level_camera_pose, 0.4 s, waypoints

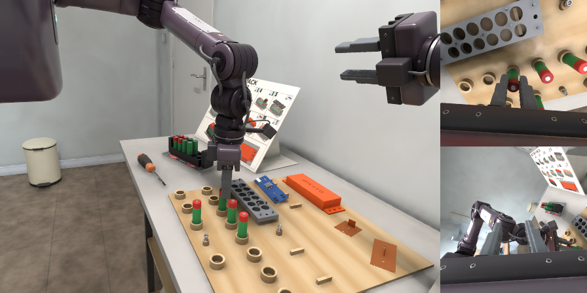R 207 21 491, -50 8 86, 41 90 15, 36. L 28 320 596, 0 100 0, 0 0 -100, 17. Base. Camera 389, 2 34 94, 100 -5 0
R552505373450508586541590515036 L507580399500600500500500400017 B500500500

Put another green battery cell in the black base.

R552505373450508586541590515035 L506565400500600500500500400000
